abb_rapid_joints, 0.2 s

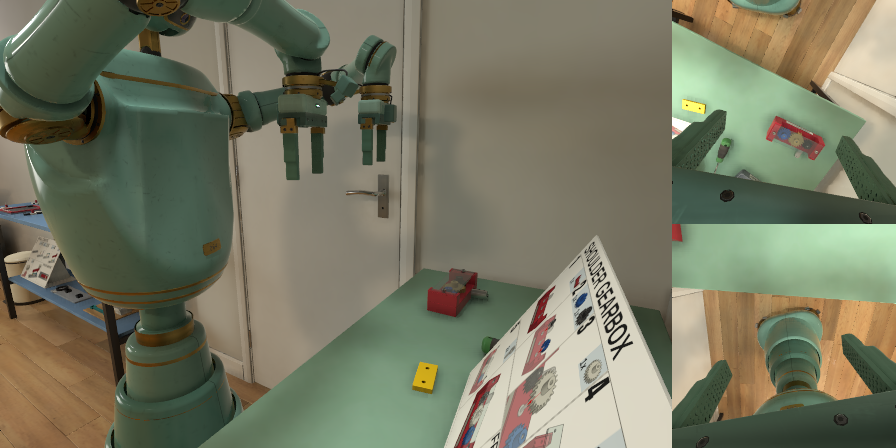R joints 117 20 -96 108 -102 103 -126, 382 -33 349, 0 0 -100, 0 -100 0, 110. L joints 114 41 -97 101 144 -115 94, 461 191 357, -1 0 -100, 6 100 0, 110. Torso joints 381. Base. Camera 621 -651 399, -28 93 -22, 96 28 -2
T_ROB_R: MoveAbsJ [116.7,19.6,-95.9,107.8,-102.3,103.2,-125.9], vmax, fine, tool0;
T_ROB_R: g_MoveTo 110.0;
T_ROB_L: MoveAbsJ [114.3,41.0,-96.6,101.4,143.6,-114.7,94.4], vmax, fine, tool0;
T_ROB_L: g_MoveTo 110.0;
Set_torso [380.8];
Set_base [0.0,0.0,0.0];

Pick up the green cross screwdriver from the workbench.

T_ROB_R: MoveAbsJ [116.7,19.6,-95.9,107.8,-102.3,103.2,-126.0], vmax, fine, tool0;
Set_base [24.0,9.7,-1.9];
